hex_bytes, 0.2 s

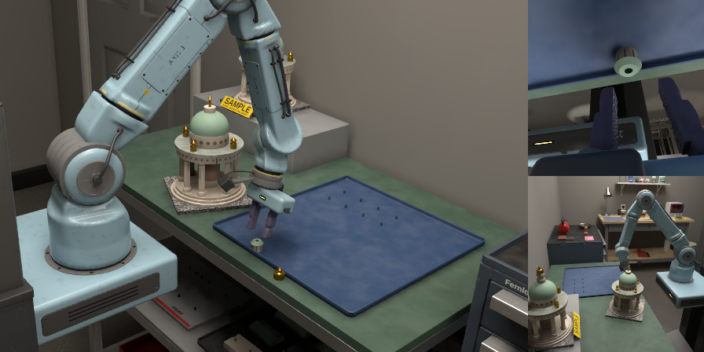R 12 670 1223, -21 96 -18, 66 0 -75, 36. Camera 729, 2 42 91, 100 -5 0

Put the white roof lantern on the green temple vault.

80380B8078008008007E4
